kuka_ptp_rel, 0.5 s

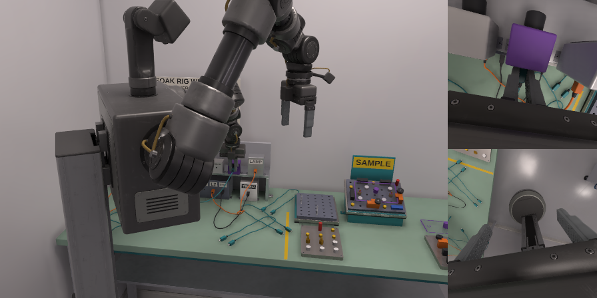R joints 153 -4 -135 101 -28 53 -160, 457 -27 558, 0 0 -100, 0 -100 0, 110. L joints 89 18 128 63 43 9 61, 545 644 168, 12 20 -97, 86 -50 0, 12. Torso joints 922. Base. Camera -120 -993 883, 33 88 -33, 94 -35 0

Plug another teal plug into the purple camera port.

R: PTP_REL {A1 -0.18, A2 -0.33, A3 -0.01, A4 -0.46, A5 -0.03, A6 0.21, A7 0.00}
L: PTP_REL {A1 -0.26, A2 0.36, A3 0.20, A4 -0.87, A5 0.01, A6 0.50, A7 0.22}
L: GRIP(24.8)
